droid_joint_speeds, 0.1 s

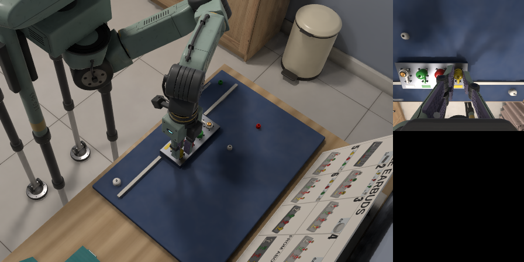R joints -59 112 63 118 -122 -101 -66, 585 -46 60, 0 0 -100, -2 -100 0, 18. Torso joints 605. Base. Camera 932 -541 1006, -30 49 -82, 78 62 8

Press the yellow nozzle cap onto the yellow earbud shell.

[0.00, 0.00, 0.00, 0.00, 0.00, 0.00, 0.00, 0.90, 0.000, 0.000, 0.000, 0.00]
